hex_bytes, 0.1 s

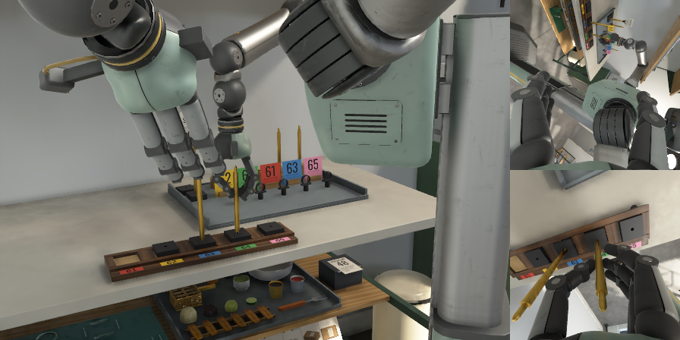R -63 386 1204, 0 100 0, 98 0 17, 6, tips 0 -6 143, 23 22 147, 0 17 145, -23 22 147. L -72 77 556, 17 47 87, -9 -87 49, 126, tips 0 76 145, 23 -74 147, 0 -74 147, -23 -74 147. Base. Camera 527, -1 27 96, 100 3 0

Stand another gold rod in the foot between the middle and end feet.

80D7FA8018017F9A5FFFF800800800800800800800800800800800800800800800800800800000800800800800800800800800800800800800800800800
